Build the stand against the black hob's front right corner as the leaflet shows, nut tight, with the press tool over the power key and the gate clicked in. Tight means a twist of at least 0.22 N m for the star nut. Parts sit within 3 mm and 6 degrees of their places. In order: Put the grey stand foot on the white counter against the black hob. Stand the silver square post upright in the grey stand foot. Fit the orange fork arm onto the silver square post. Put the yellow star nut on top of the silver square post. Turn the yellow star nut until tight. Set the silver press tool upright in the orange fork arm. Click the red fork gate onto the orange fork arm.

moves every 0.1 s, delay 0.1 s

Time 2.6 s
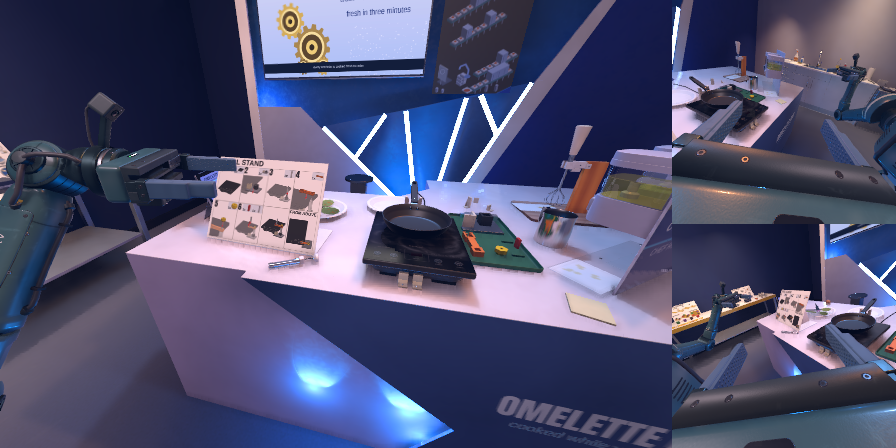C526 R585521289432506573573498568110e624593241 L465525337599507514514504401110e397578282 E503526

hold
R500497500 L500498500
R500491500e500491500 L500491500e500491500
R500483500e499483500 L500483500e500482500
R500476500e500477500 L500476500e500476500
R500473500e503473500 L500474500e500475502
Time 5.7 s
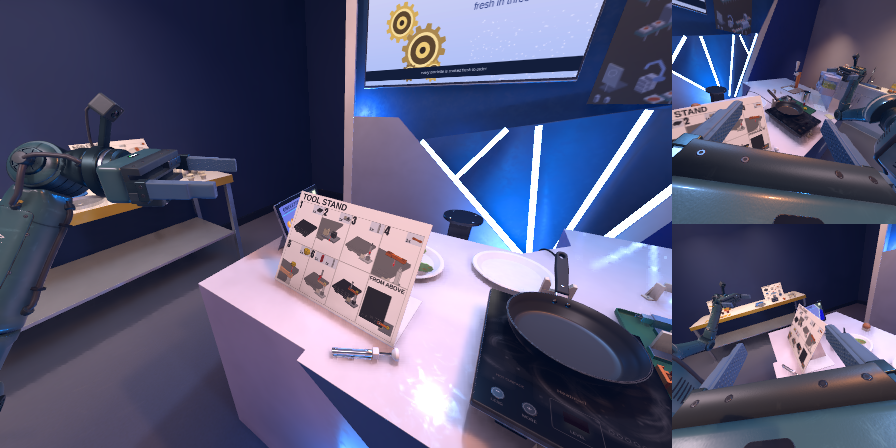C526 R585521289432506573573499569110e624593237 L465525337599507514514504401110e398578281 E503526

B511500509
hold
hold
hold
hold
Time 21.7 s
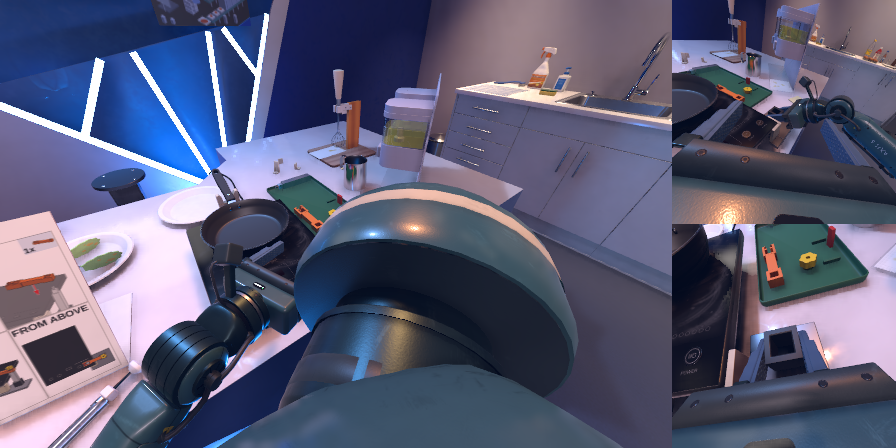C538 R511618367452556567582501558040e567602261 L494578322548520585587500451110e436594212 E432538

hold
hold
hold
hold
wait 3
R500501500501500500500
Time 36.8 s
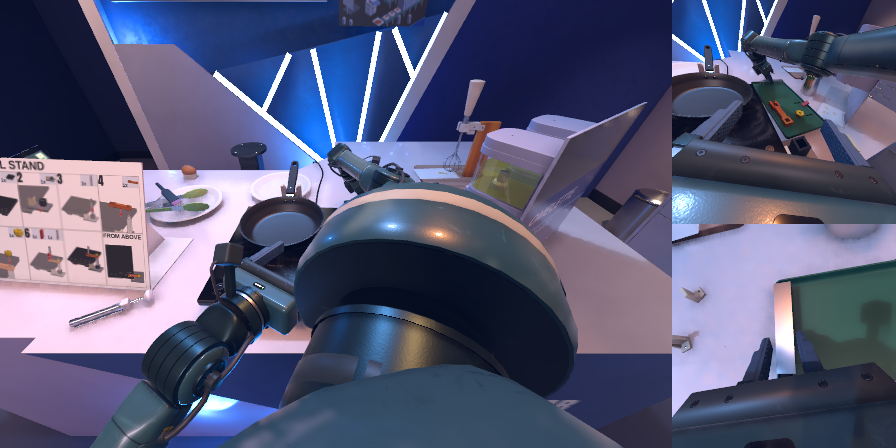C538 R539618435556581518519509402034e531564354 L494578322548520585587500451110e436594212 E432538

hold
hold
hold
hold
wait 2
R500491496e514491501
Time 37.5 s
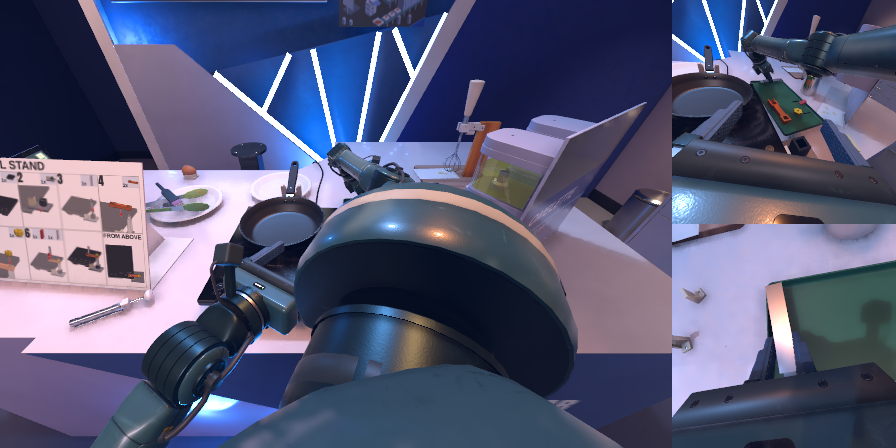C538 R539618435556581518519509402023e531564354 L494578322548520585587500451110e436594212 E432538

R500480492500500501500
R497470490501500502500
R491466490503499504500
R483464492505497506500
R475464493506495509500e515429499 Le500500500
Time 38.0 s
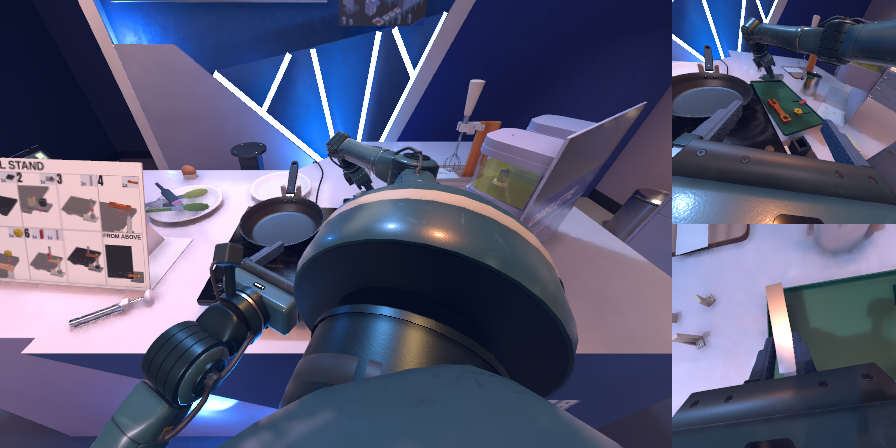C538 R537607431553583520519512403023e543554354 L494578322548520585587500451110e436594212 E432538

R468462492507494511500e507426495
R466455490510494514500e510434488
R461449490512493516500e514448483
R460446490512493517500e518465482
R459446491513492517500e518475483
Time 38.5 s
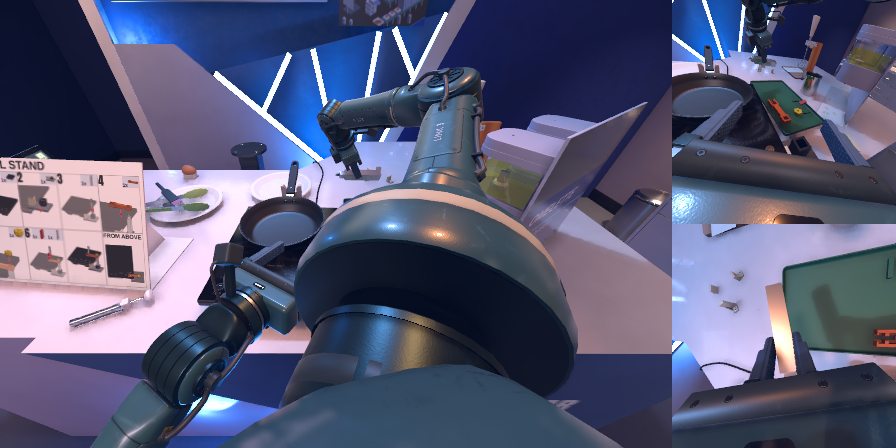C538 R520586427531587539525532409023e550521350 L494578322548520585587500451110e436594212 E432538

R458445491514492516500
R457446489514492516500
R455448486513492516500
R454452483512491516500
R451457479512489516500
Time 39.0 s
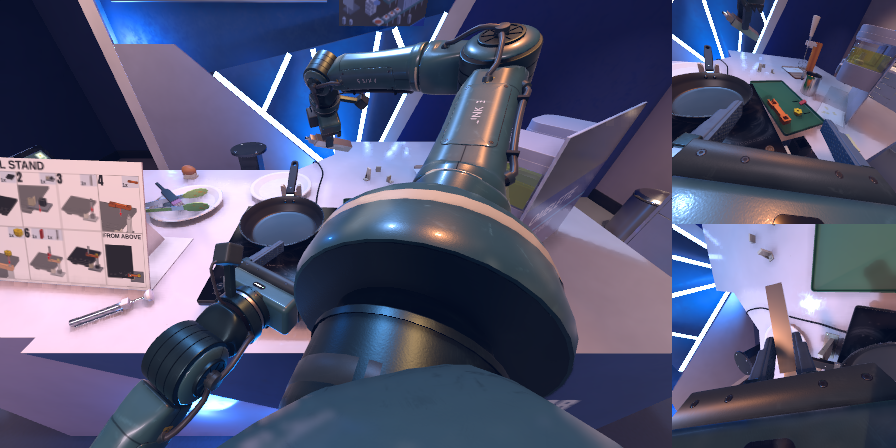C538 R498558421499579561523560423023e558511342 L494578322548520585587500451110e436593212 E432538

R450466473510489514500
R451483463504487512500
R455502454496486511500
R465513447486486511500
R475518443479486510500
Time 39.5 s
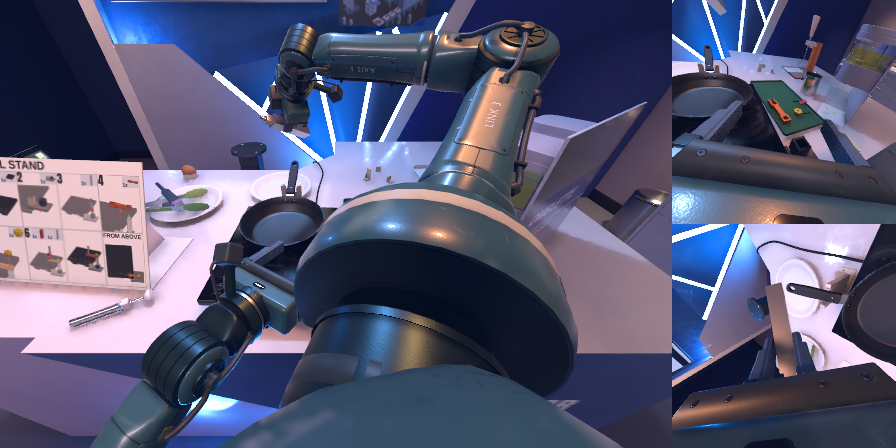C538 R475545407469568567521573435023e560512341 L494578322548520585587500451110e436594212 E432538

R483519443475487510500e511507496
R487518445474488510500
R491516447473488510500
R493514448473488511500
R494513449473489511500
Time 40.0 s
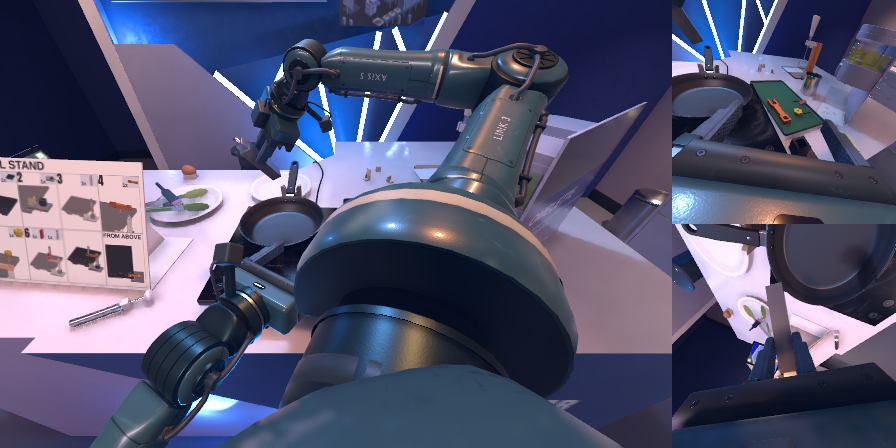C538 R463555375441578522527545415023e565517340 L494578322548520585587500451110e436593212 E432538

R496512450473489510500
R497511452473490510500
R498509457475491510500
R499506467481493508500
R499504478487495506500
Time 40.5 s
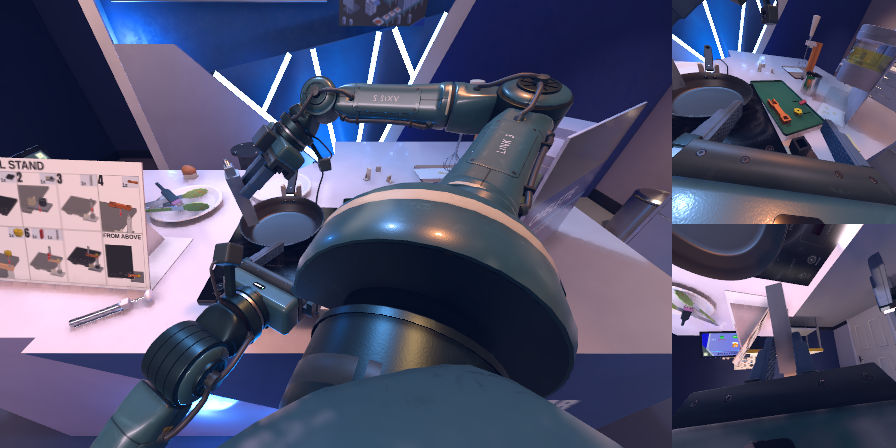C538 R460561350427564476538508408023e570525338 L494578322548520585587500451110e436593212 E432538

R500502489494497503500
hold
hold
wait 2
B500501499
R500499500 B496506496
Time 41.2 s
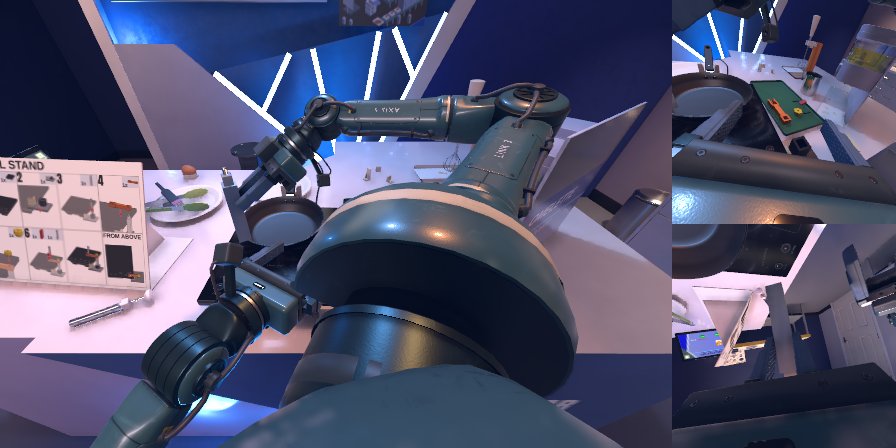C538 R460562344425557465543500410023e571527338 L494578322548520585587500451110e436594212 E432538

B490514491
B484522487
B481528483
B479530482
B480528483
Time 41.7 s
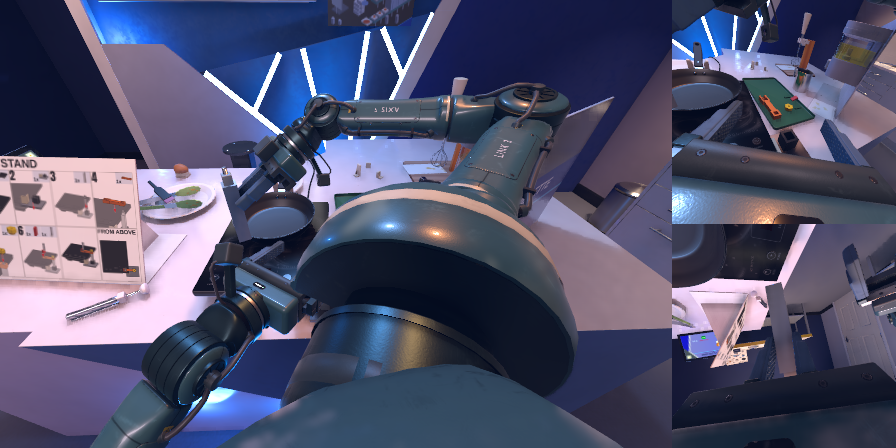C538 R460562344426557465543500410023e571527338 L494578322548520585587500451110e436593212 E432538

B484524485
B489517489
R499500501499500500500 B494508495
B497501493
B496499480
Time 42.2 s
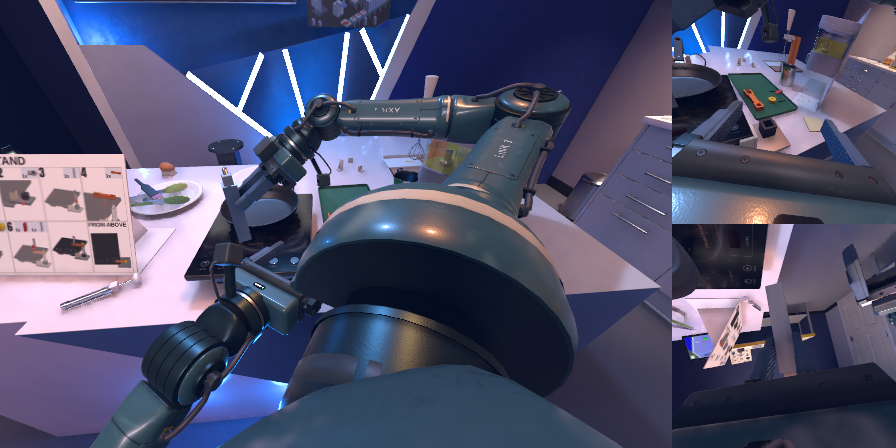C538 R460562344425557465543500410023e571527339 L494578322548519585587500451110e436594213 E432538

B491499462
B487500447
B484501438
B483501433
B482501433
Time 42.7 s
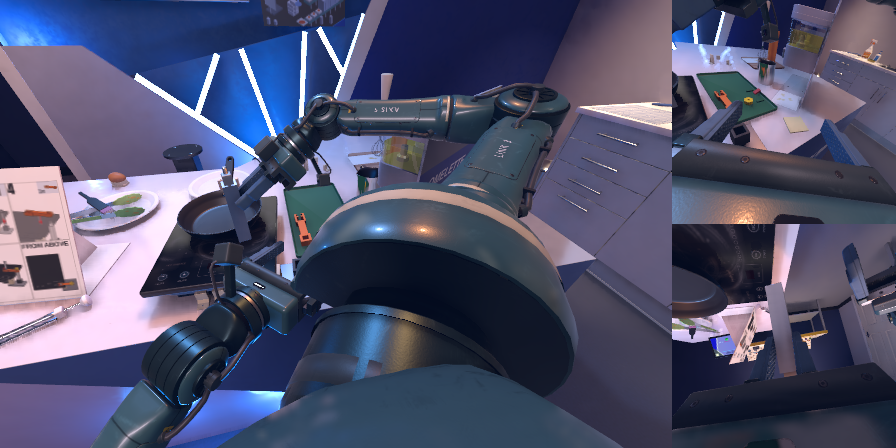C538 R460562344425556465543500410023e571527338 L494578322548520585587500451110e436593212 E432538

B484501438
B486501447
B490501460
B494500477
hold
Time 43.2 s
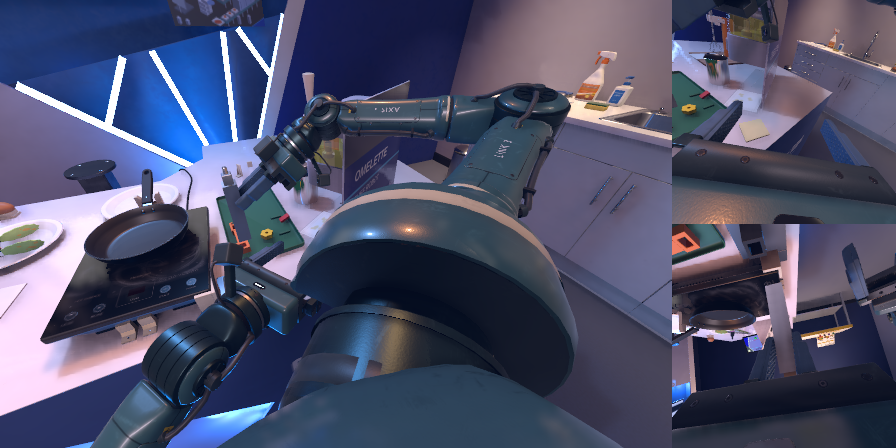C538 R460562344425556465543500410023e571527338 L494578322548520585587500451110e435594212 E432538

hold
hold
hold
hold
E507500
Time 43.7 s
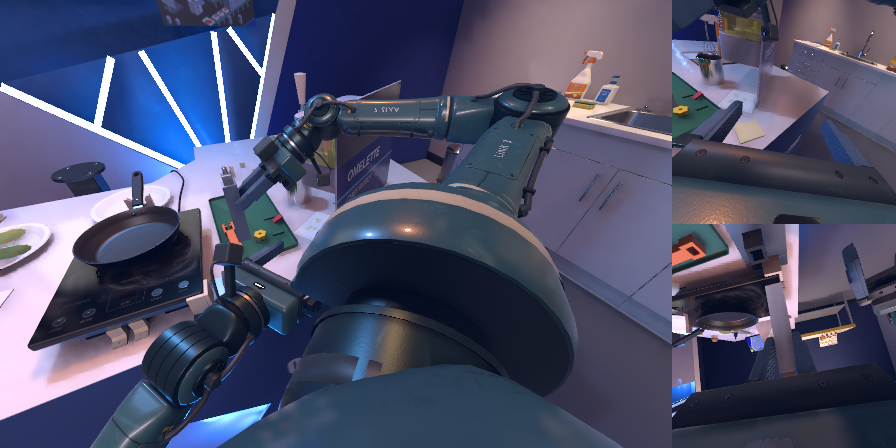C538 R460562344426557465543500410023e571527338 L494578322548520585587500451110e436594212 E432538

E529502
E561504
E591506
E607506
E602506
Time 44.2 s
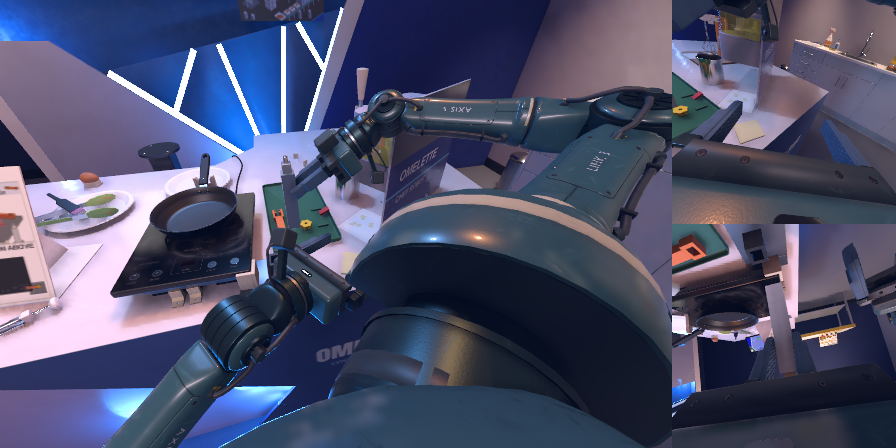C539 R492562352419557485518500402023e598527318 L519578322569520570571500430110e435593231 E447539

E578504
hold
hold
hold
hold
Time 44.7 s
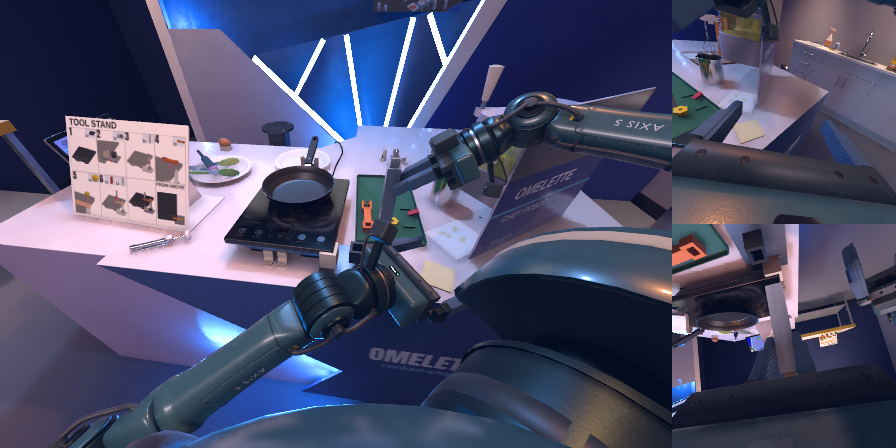C540 R534561349418557512485500401023e623526283 L550577312588520544545500411110e440593253 E466540

hold
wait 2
R492507499 L489500502500498501500
R484517500 L476500504499496501500
R477530510 L459500509499494501500
R475539520 L447501513500492501500
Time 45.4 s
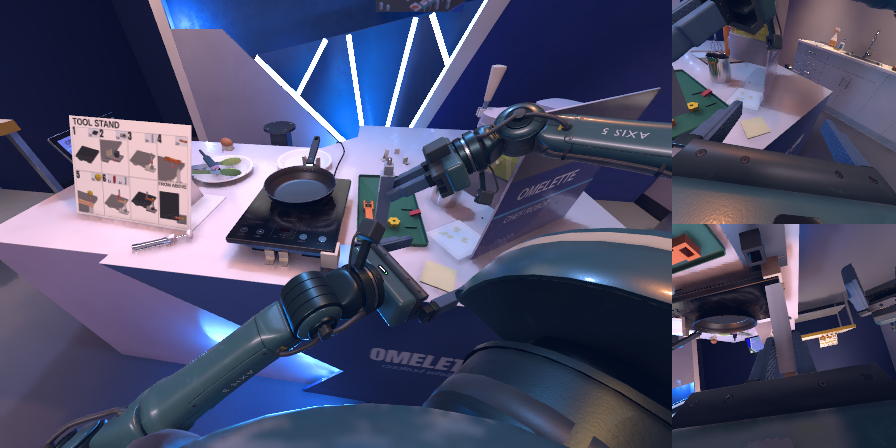C540 R531565349418557512485500401023e622527285 L545577313586521546547500412110e437593252 E466540

R479538518 L441500516500490501500
R485532511 L440499516500490500500
R492526505500501501500 L440499515500490500500e463494481
R497522502 L439499516500490500500
R500512500 L441499515501491499500
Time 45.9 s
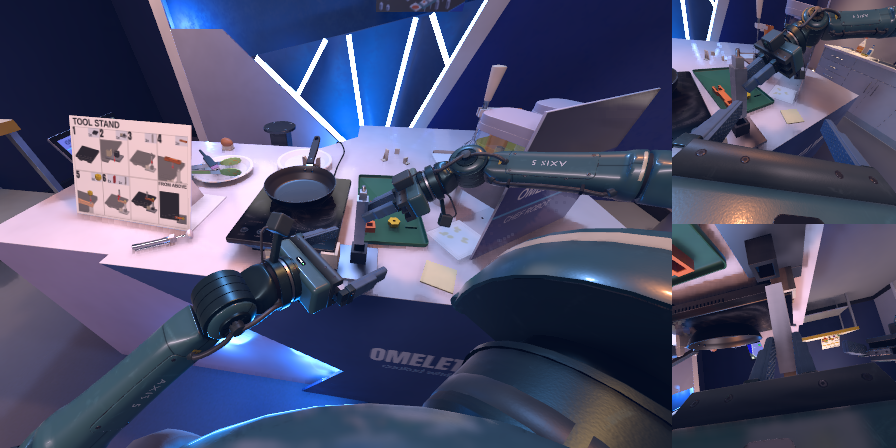C540 R522584356418556513484499401023e618533299 L512577321576522561563500422110e419593243 E466540

L444499514501491499500
L455499511501493499500
R500499500 L470499508501495499500
L484500505
hold
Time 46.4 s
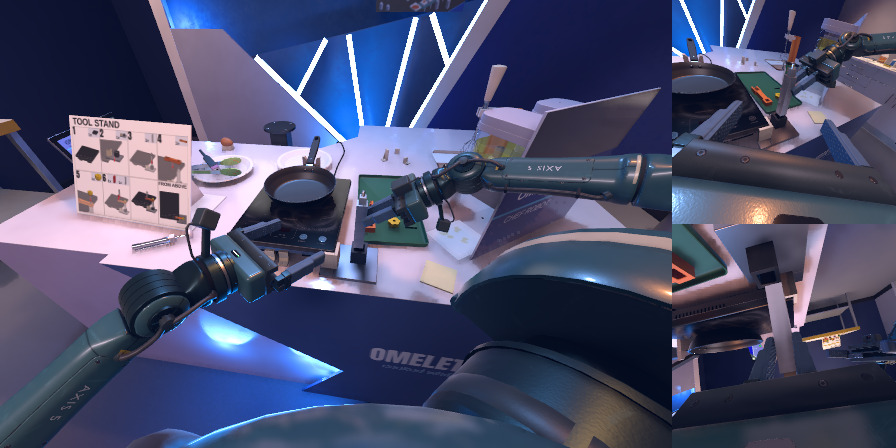C540 R522586356418556513484499401023e617534299 L488577327568519571572500431110e406589233 E466540

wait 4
L500500500
R499499500
L500500501
hold
R500499500
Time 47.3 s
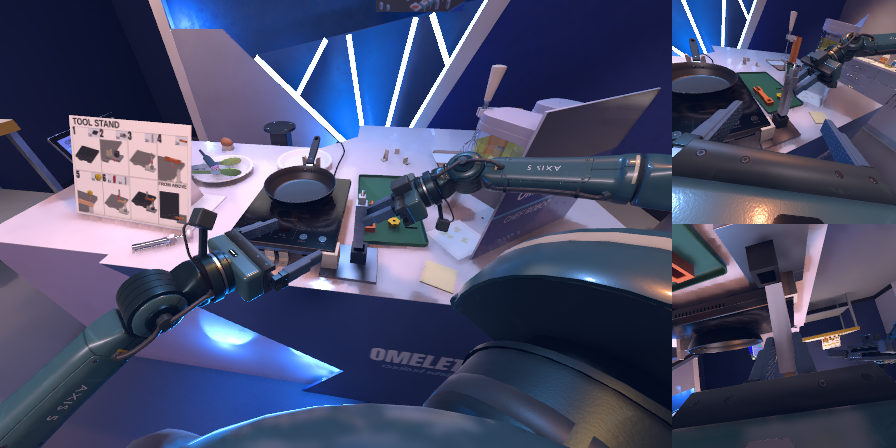C540 R521586356418556513484499401023e617534300 L488577328568519571572500431110e405589233 E466540

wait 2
R501501501
R502504502501501499500
R502505503501502499500
R501505502
R502505502501502500500
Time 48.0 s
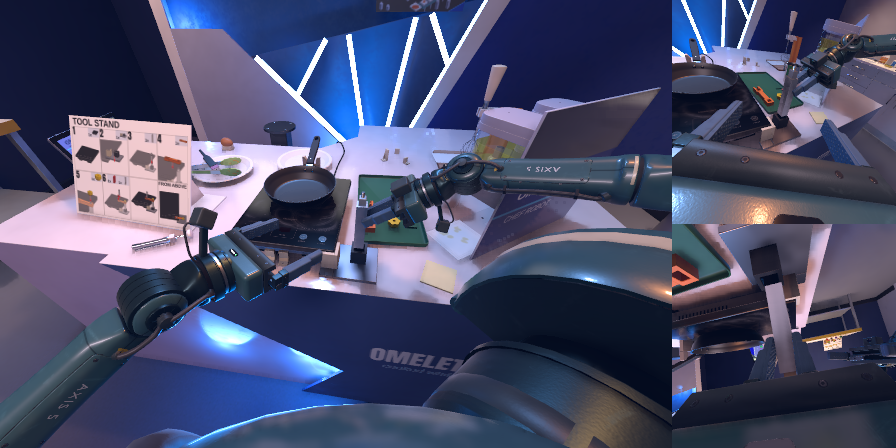C540 R522588357419557514483500401023e617534300 L488577328568519571572500431110e405589233 E466540

R501505502
R501505501
R500505501
R500505500
R500505500
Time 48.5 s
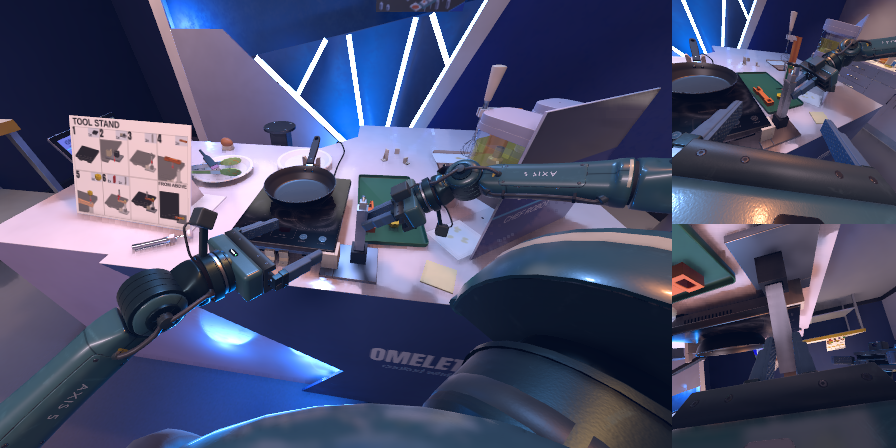C540 R522591358420557516481501402023e617535300 L488577328568519571572500431110e405589233 E466540

R500507500
R500509500499500499500
R500512501
R500514501
R500501501500500500500
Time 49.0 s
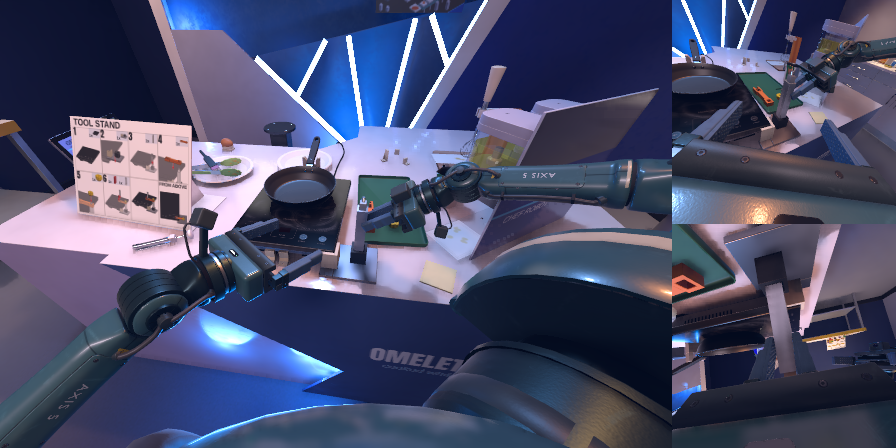C540 R522591359419556516481502402023e617535301 L488577328568519571572500431110e405589234 E466540

R500501501499500499500
hold
hold
R499499501501500500500
hold
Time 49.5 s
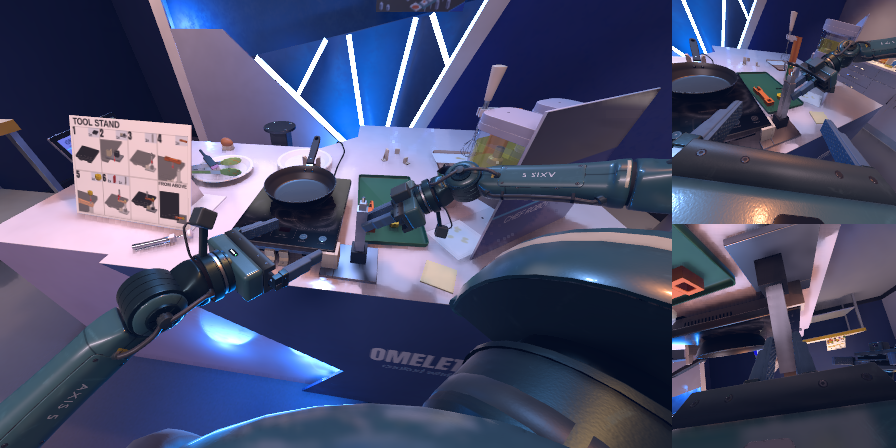C540 R522591358419557516481500402023e617535300 L488577328568519571572500431110e405589233 E466540

hold
R500494500
R500486499500500501500
R500486498
R500494498
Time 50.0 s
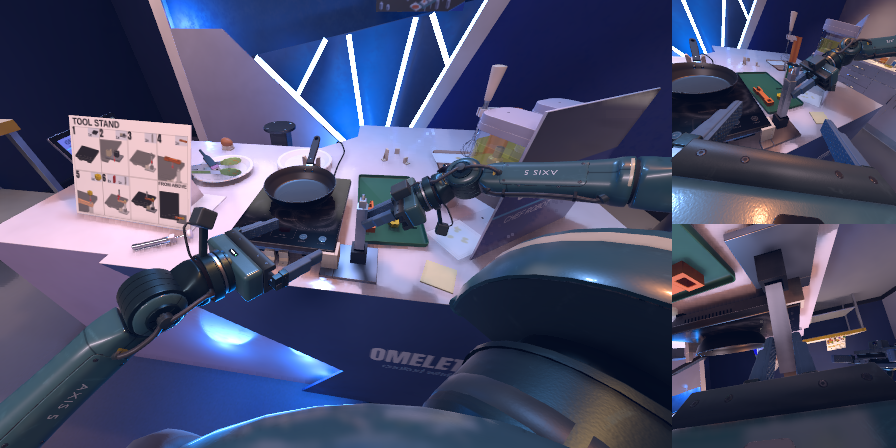C540 R522589358419557516481501402023e617534300 L488577328568519571572500431110e405589233 E466540

hold
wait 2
R500500500
R500502500
R500505501500500499500
R500506501
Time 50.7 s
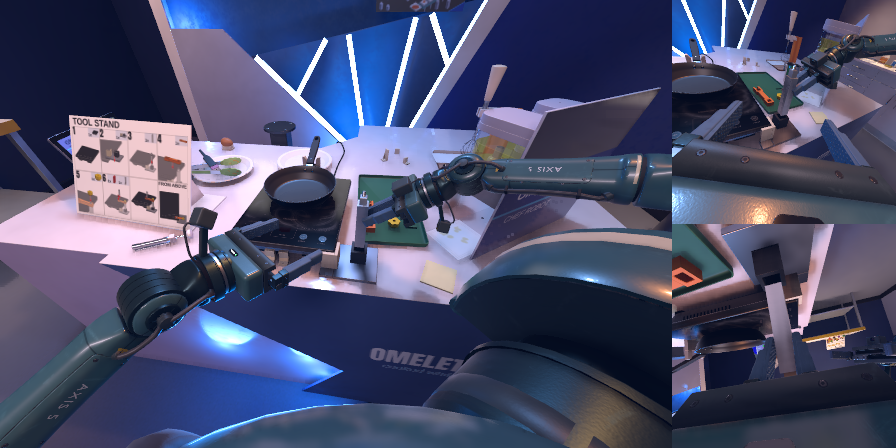C540 R522588358419557516481500402023e617534299 L488577328568519571572500431110e405589233 E466540

R500505500
R500505500
R500505500
R500505500
R500505500
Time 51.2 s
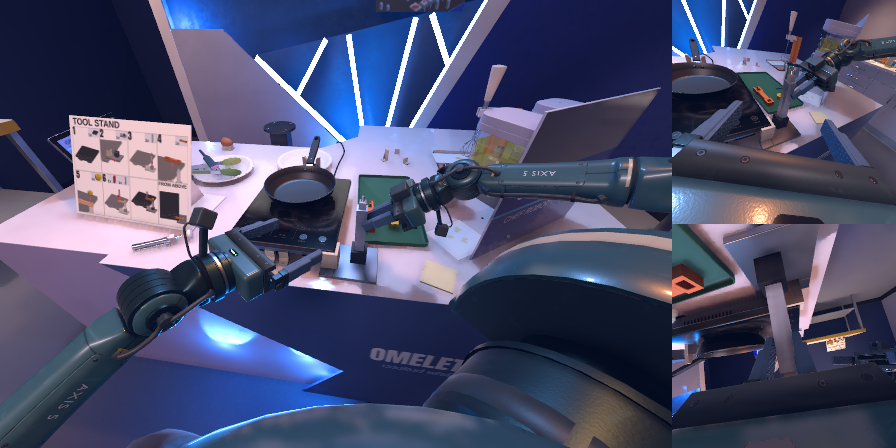C540 R522591358420558515481500402023e617534300 L488577328568519571572500431110e405589233 E466540

R500505500
R500505500
R500505500
R500505500
R500505500
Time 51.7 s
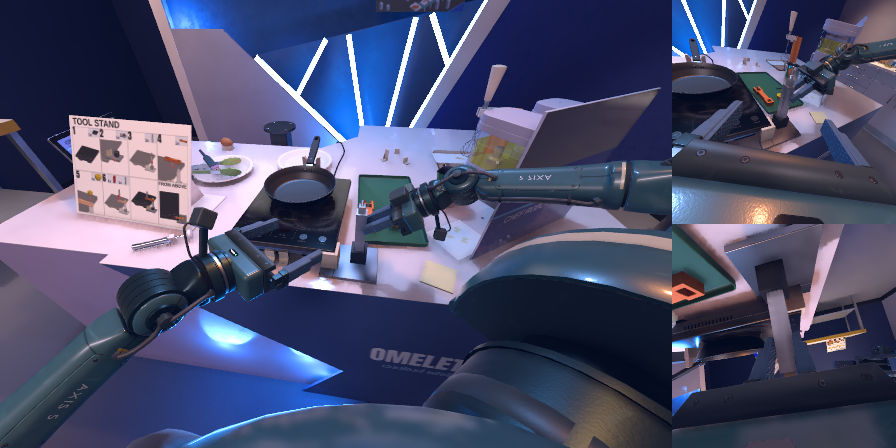C540 R522594358420558515481501402023e616535301 L488577328568519571572500431110e405589233 E466540

R500505500
R500505500
R500505500
R500506500
R500505500
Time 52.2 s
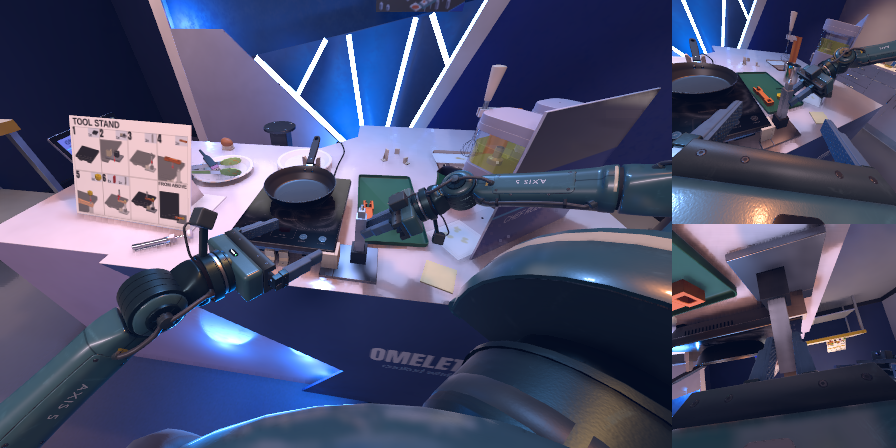C540 R522597358420558516481500402023e616536302 L488577328568519571572500431110e405589233 E466540

R500505500
R500505500
R500506500
R500505500
R500504500500501500500
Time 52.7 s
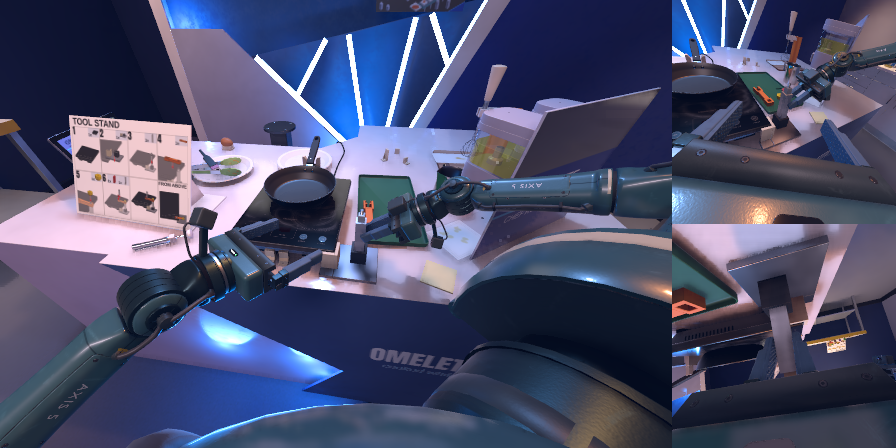C540 R522600358420558515481501402023e615537303 L488577328568519571572500431110e405589233 E466540

hold
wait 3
R499497500
R500491501
R500490501
hold
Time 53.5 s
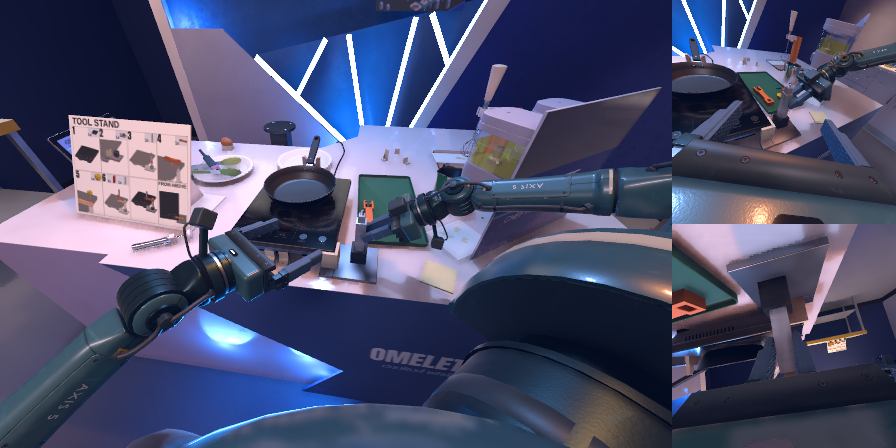C540 R522600358420559516481500402023e616536302 L488577328568520571572500431110e405589233 E466540

hold
hold
hold
R499501500
R499502500
R499500500
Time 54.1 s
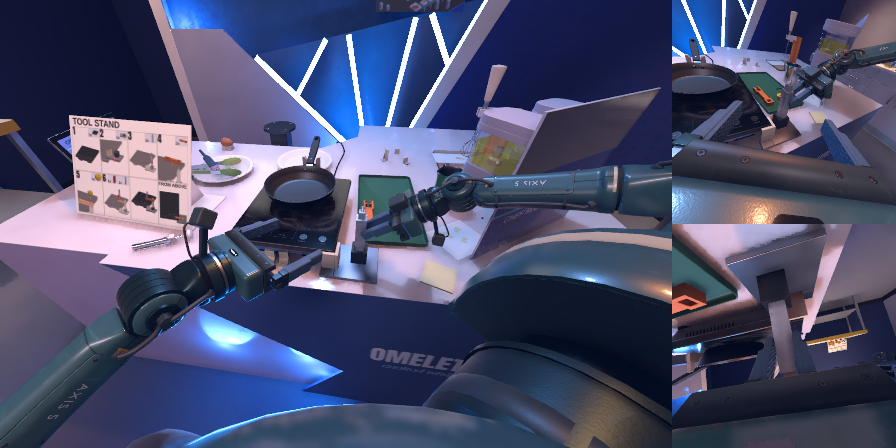C540 R522598358420558516481501402023e616536302 L488577328568519571572500431110e405589233 E466540

R499497500
hold
hold
R500499500500500501500
hold
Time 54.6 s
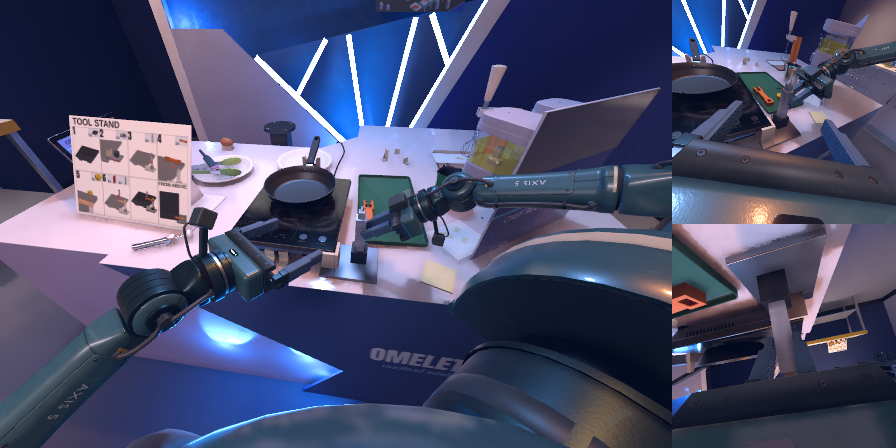C540 R522597358420558516481501402023e616536302 L488577328568519571572500431110e405589233 E466540

hold
hold
R499502500
R499504500
R499506500
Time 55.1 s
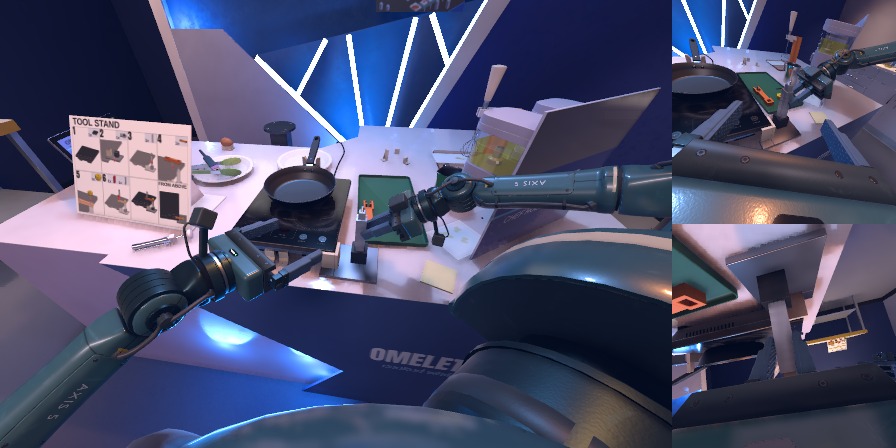C540 R522598358420558516481501402023e616536302 L488577328568519571572500431110e405589233 E466540

R499505500
R499505500
R499505500
R499505500
hold
